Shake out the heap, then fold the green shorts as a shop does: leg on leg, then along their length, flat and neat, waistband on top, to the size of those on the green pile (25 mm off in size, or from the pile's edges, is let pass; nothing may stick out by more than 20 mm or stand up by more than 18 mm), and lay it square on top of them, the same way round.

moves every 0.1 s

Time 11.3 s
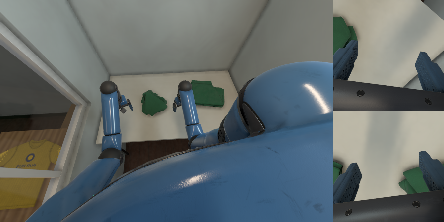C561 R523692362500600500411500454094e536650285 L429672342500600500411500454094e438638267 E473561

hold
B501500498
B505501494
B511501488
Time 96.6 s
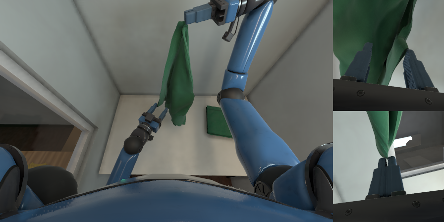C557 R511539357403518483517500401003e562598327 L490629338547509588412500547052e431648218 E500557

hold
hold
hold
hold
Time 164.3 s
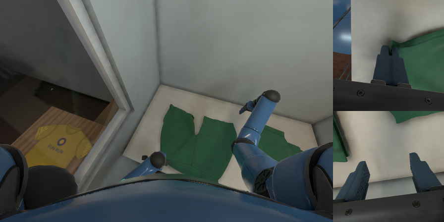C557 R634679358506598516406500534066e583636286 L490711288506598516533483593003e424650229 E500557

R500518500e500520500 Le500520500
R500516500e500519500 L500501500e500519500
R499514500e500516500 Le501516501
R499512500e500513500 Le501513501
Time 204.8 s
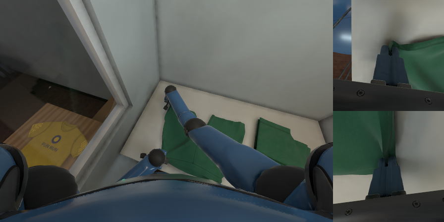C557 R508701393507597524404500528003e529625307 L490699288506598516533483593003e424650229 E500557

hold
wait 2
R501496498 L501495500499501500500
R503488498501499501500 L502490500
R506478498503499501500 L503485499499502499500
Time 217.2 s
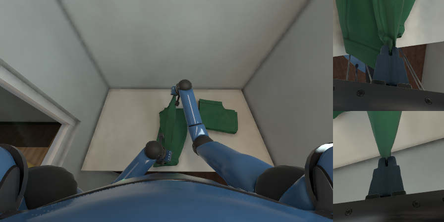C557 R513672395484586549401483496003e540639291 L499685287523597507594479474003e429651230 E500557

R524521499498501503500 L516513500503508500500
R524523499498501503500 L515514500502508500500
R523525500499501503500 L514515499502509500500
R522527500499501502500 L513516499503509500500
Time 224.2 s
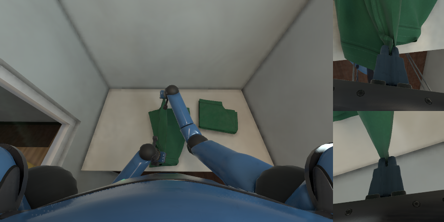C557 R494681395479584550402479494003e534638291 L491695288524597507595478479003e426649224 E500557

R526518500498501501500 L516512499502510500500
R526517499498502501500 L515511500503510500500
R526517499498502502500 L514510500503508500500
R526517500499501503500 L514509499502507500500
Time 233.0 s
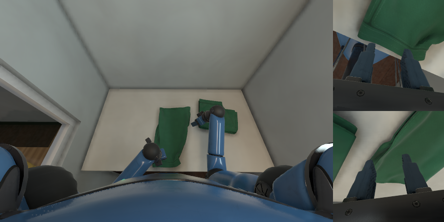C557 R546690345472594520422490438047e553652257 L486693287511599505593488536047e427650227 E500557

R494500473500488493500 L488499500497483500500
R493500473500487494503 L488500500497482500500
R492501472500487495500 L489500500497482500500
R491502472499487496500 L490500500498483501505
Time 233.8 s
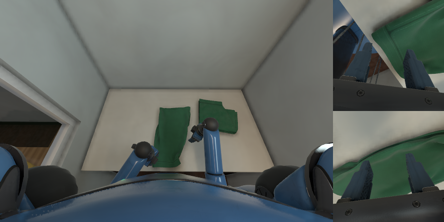C557 R538692320481598509452499412055e551653238 L477694287509600503560492580057e427648221 E500557

R488504469499486496500 L491502500498483501500
R487504469499486497505 L491503499498482500500
R486505469499486497500 L491503499498482500500
R486506469499486496500 L492504500498483501505
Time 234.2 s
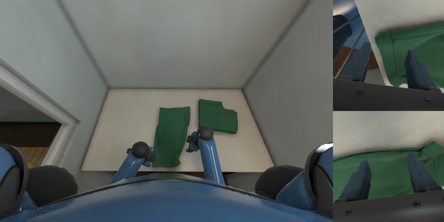C557 R532694306485599505473500404060e553651227 L473695287508600502536496593062e427648218 E500557

R486506468499487496500 L492504500498483501500
R485507468499487496505 L492504500498482500503
R484507468499486496500 L493504500498482500500
R486506471499488497500 L494504500498485500500
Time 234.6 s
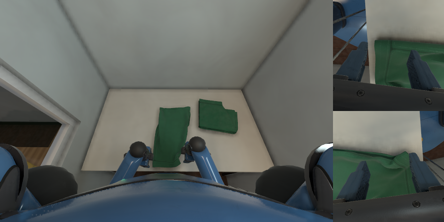C557 R526697291492600501493501400065e561649219 L469697287507600500509499600065e428647216 E500557

R490505478499491498500 L495503499499489500500
R493503487499494499500 L497502499499492501500
R497501495
R499500499500500501504 L500500501500500500500
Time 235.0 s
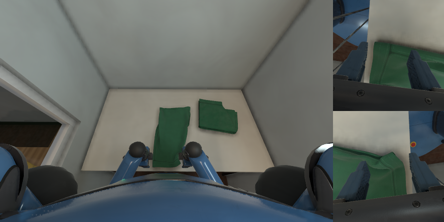C557 R523698286493600500500500400065e566648217 L468698286507600500500500600065e429647215 E500557

R500500500
hold
hold
R500500500500500500497
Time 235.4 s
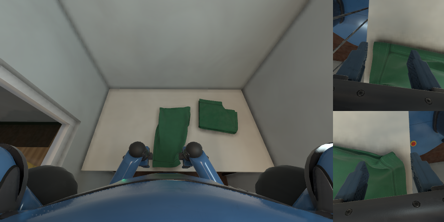C557 R523698286493600500500500400069e566647217 L468698287507600500500500600065e429647215 E500557

hold
hold
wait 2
R499499500
hold
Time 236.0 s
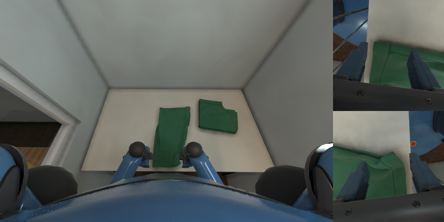C557 R523698286493600500500500400066e566647217 L468698287507600500500500600065e429647215 E500557

hold
hold
R496504499500500499500 L504503498501500500500
R491508498501500499500 L508507496502500501500
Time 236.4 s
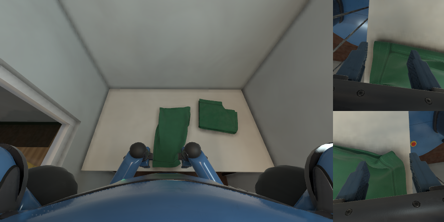C557 R522699286493600500500500400066e567648218 L469699286507600501500499600065e428647215 E500557

R488511497503500499500 L511511496503500501500
R486515497504501498500 L513515496504499501503
R486517498504501498500 L513517496504499502500
R488518499504500499500 L512518498504500502500
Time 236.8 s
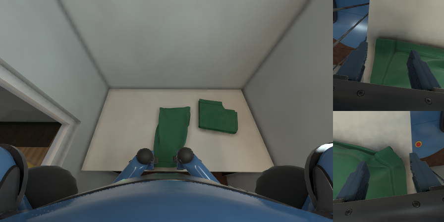C557 R516706285496600506499506400066e571648221 L475706284504600507500493600065e422647218 E500557

R490519499 L510519499
R492520500501500500500 L508519500501500500496
R495517500501500500500 L505516500
R497512500 L503512500
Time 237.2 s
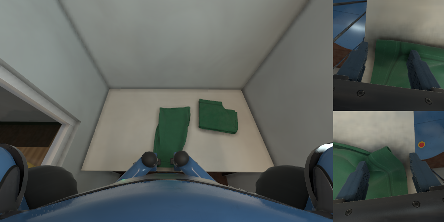C557 R513714285497600508500508400066e571648224 L478714284503600508500492600064e421648221 E500557

R498506500 L502506500
hold
hold
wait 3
R500502502 L500502502
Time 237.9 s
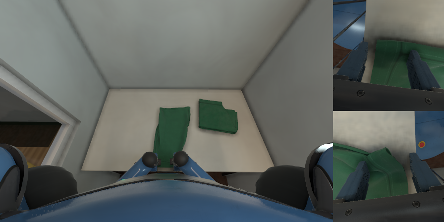C557 R513715285497600508500508400066e571649224 L478715284503600509500491600064e422648222 E500557

R500504503 L500504504
R500503502 L500503503
hold
hold
R500500500
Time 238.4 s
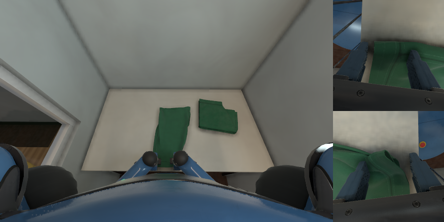C557 R513716286497600508500508400066e570649225 L478716285503600509500491600064e423648222 E500557

R500501500 L500501500
R500502501 L500503500
R500502501 L500504500
R500502500 L500503500
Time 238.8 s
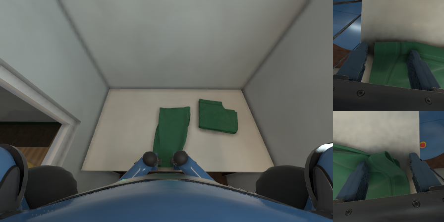C557 R513717286497600508500508400066e570649225 L478718285503600509500491600064e423648222 E500557

R500503500 L500503501
R500503500500500500491 L500503500500500500491
hold
hold
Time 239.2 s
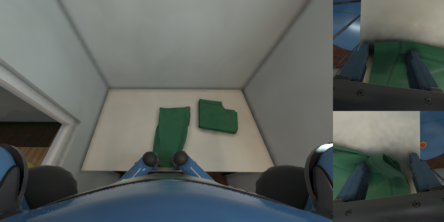C557 R513718286497600508500508400063e570649225 L478718286503600509500491600056e423648222 E500557

hold
L500501500
R500501500 L500503500
R500502500500500500490 L500503500500500500490
L500503500
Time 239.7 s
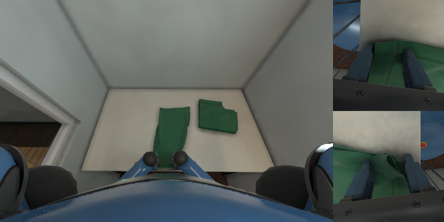C557 R512719287497600509500509400047e570649225 L478719286503600509500491600046e423648223 E500557

R500501500
hold
R500502500499500500490 L500504500499500500490
hold
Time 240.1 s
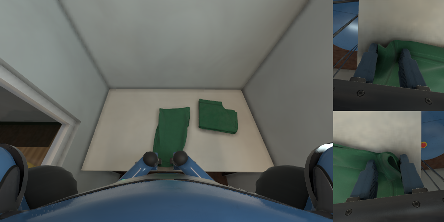C557 R512719287497600508500508400038e570649225 L479719286503600509500491600037e423648223 E500557

hold
hold
R500502499500500500490 L499503498499500500490
hold
R501503499 L499504498
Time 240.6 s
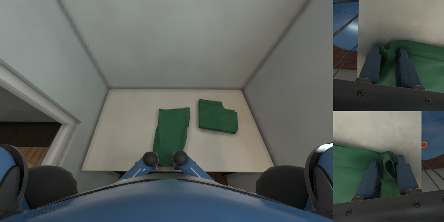C557 R512719287496600509500509400028e570649225 L479719286503599510500490600028e423648222 E500557

hold
R501502499499500499490 L499504498499500500490
hold
L499504498
R501503498499500500500
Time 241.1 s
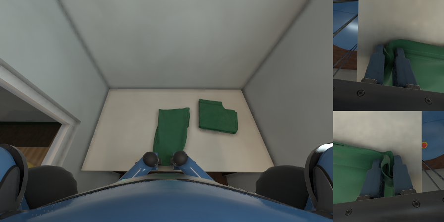C557 R512718287497600509500509400019e570649225 L479718286504599510500490599019e423648223 E500557

R501503498499500500490 L499504498499500500491
hold
R500504500499500500494 L498504498498500500494
R500503500499500500494 L498504498498500500494
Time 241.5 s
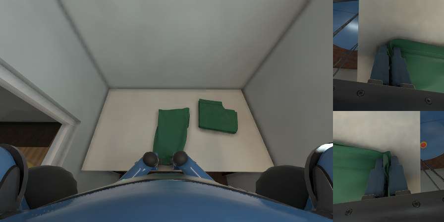C557 R512718287497600509500509400010e570649225 L479718286504599510500490600008e423648223 E500557

R501503500500500500495
hold
hold
hold
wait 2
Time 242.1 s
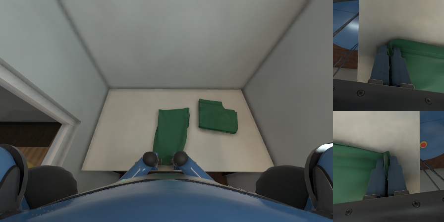C557 R512718286496600509500509400008e570649225 L479718286504599510500490600008e423648223 E500557

R501496502500500500500 L498498500500500501500
R501488504502500500500 L498490502501500500500
R501480507504501501500 L498481506503500499500
R501473508505501502500 L499474508504499499500
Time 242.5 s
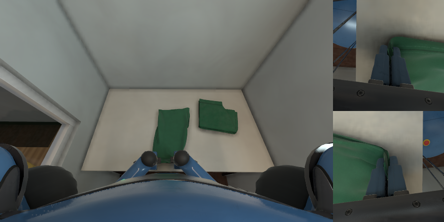C557 R513711288495599513499513401007e571648223 L478712287505599513499487599007e422648221 E500557

R501471509505500502500 L499471510505499499500
R501471511506500501500 L499470511506500499500
R501471513507501500500 L499471513506500500500
R501471514506501500500 L499472514506499501500
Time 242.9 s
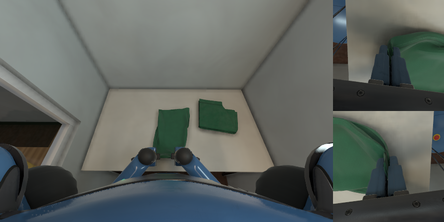C557 R513698294493597522498522402007e572648223 L478699293506597522499478598007e422647220 E500557

R501471515506500500500 L500472515506499501500
R501472516507500499500 L500472516507500500500
R500474517507501499500 L500473518507500500500
R500475519507501500500 L499475518506499501500
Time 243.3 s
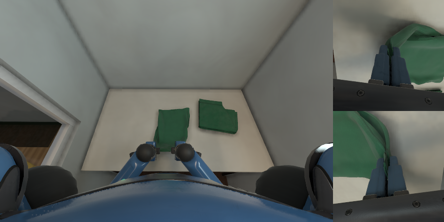C557 R513687300494595530498530405007e569649224 L478688299507595530498470595007e424648222 E500557

R500476520505500500500 L499477519505499501500
R500478521503500499500 L500478521504500500500
R501480522503501499500 L500480523503500500500
R501480524503501500500 L500481525503500501500
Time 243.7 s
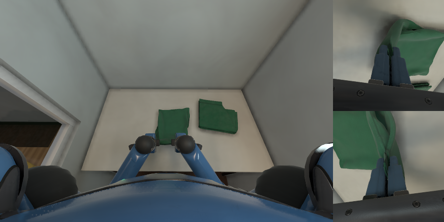C557 R513676310494593537497536407007e563651229 L478677310506593536498464593007e431651227 E500557

R500481526503500500500 L500481526503500501500
R500483527503500500500 L499483526
R501487522 L499487522502499500500
R500491516502500499500 L500491516
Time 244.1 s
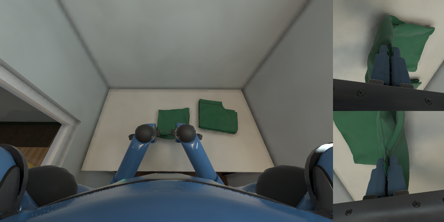C557 R513670321494592539497539408007e555653237 L478670320506592539497461592007e438653236 E500557

R500495508 L500495508
hold
hold
hold
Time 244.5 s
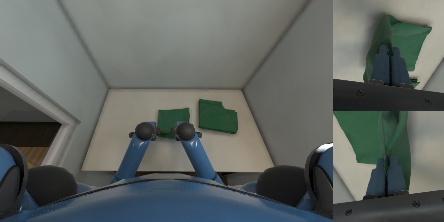C557 R513669322494591540497540408007e554653239 L478669322506592539497461592007e439653238 E500557

L499500500501500500500
R500500502 L499500501
R500500507 L500500507
R501500514501500500500 L500500515501500501500
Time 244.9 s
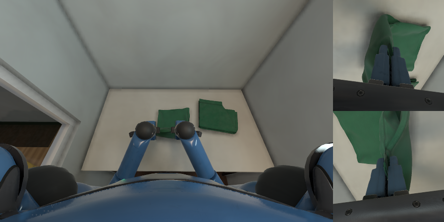C557 R513669325494591540498540408007e553653240 L478670324506592540497460592007e440653239 E500557

R501500523502500501500 L500500523502500501500
R500500529502501501500 L500499529503500500500
R500500530502501500500 L500499531503500500500
R500501529502500500500 L500500531503500500500
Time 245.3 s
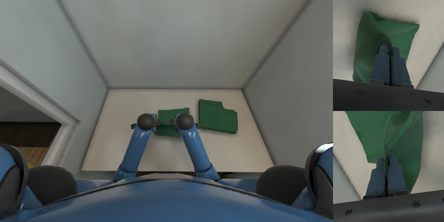C557 R513669337494590542496542409007e549653247 L479670337506590543497457590007e444653246 E500557

R500502528502500500500 L500502528
R500504526 L500504526502500500500
R501510524 L500509525
R500515524 L500514524
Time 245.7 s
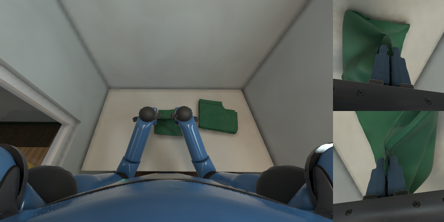C557 R513673349494590543496543410007e546652255 L479673349506590544497456590007e447652254 E500557

R500519523 L500519523
R500522523 L500522523
R500523522 L500523523
R500522522 L500522522
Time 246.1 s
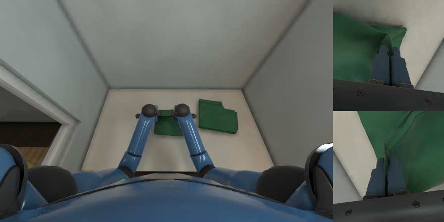C557 R513683359494590543496543410007e544651261 L479683359506590544497456590007e449652260 E500557

R500520522 L500521521500500500500
R500519522500500500500 L500520521
R500520521499500500500 L500520522499500500500
R500520521499500500500 L500520521
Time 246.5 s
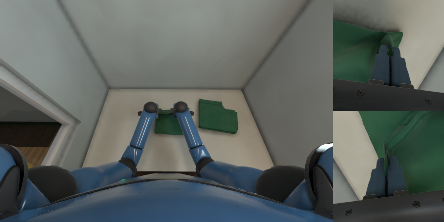C557 R513692369494591542497542409007e543650268 L479693369506590543497458591007e451650267 E500557

R501520522499500500500 L500520521499500500500
R501520522499500500500 L500519522
R500519522499500500500 L500518523499500500500
R500518522499500500500 L500518522
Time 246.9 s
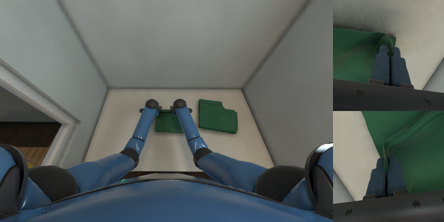C557 R513702379494591540497540408007e540646278 L479702379506591541497459591007e453646277 E500557

R500517523499500500500 L500517523499500500500
R500516522499500500500 L500516523499501500500
R500513518499500500500 L500513519499501500500
R500508513499500500500 L499509512499500500500
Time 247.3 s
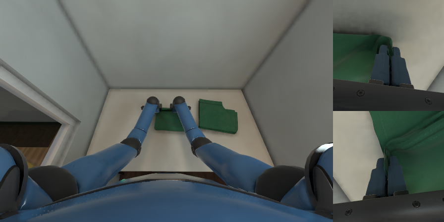C557 R513708387494592538497538407007e538640289 L479708387506592539498461592007e455641288 E500557

R500503507 L499503506
hold
L500499500
hold
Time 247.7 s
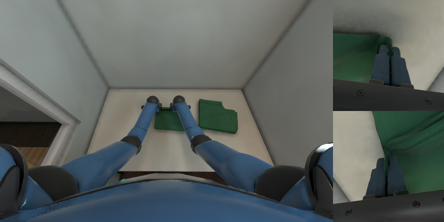C557 R513709389494592538497537407007e538639292 L479709389506592538498462592007e455639291 E500557

hold
L500500500
hold
hold
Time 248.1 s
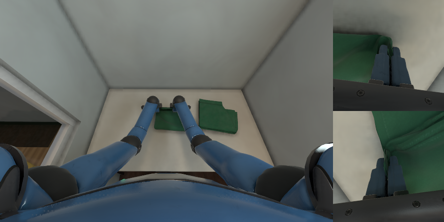C557 R513709389494592538497537407007e538639292 L479709389506592538498462592007e455639291 E500557

R500500503501500500500 L500500503501500500500
R500501507502500500500 L500501507
R501502511502500500500 L500502511502500500500
R501503515503500500500 L500503514503500500500
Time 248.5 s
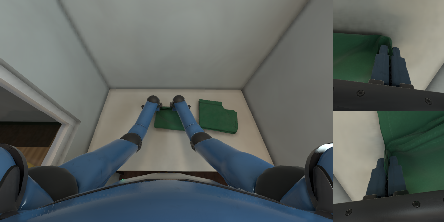C557 R513710393494592540497540408007e537637294 L479710393506591540498460592007e456638294 E500557

R501503516503500500500 L500503515503499500500
R501503515503500500500 L499502514503499500500
R501502512503500500500 L499501512503500500500
R501500508 L500501508
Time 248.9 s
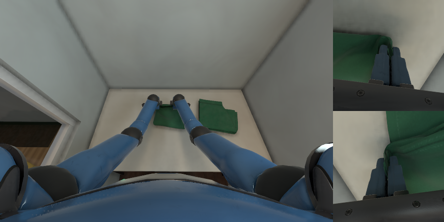C557 R513711399494590543497543410007e536633300 L479711399506590544497456590007e457634299 E500557

R501500504 L500500504501500500500
R501500501501500500500
hold
hold
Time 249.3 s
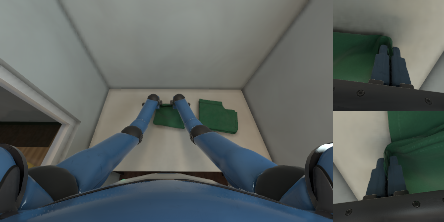C557 R514711400493590544497544410007e536632301 L479711400506590544497456590007e457633300 E500557

R500495495 L499496494
R500489489 L499490488
R500483481 L499484481
R499479475 L500479476
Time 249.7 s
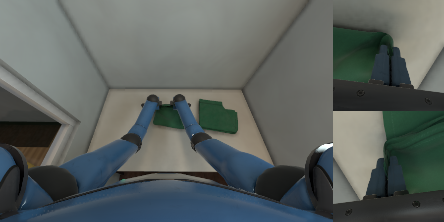C557 R513706394493590544497544410007e538637293 L479706393506590544497456590007e456638293 E500557

R499477473 L500477474
R500476474 L499476474
R500476475 L500476475
R499476476 L500477476
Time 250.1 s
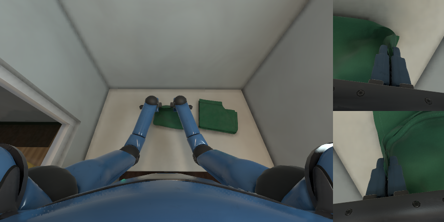C557 R513695383493589544497544410007e540644282 L479695383506589544497456590007e453645281 E500557

R499475476 L500476476
R500474476501500499500 L500475475500500500500
R500474476 L500474476
R500474476 L500474476
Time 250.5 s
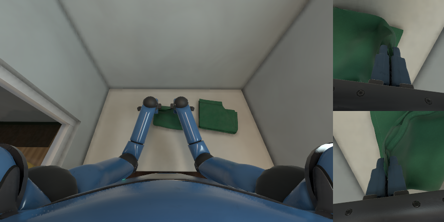C557 R513684373494589545497545411007e541648273 L479684373506589545497455589007e452648272 E500557

R500475476 L500474476501500500500
R500475476 L500475476
R500476475501500500500 L500476475
R500477474 L500477475
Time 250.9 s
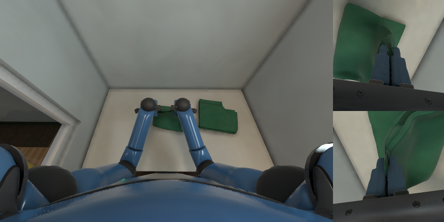C557 R513673362494589546497546411007e543650266 L479673362506589545497455589007e450650265 E500557

R500476473 L500476473
R500475473 L500475472
R500477472 L500478472
R500480471 L500480471
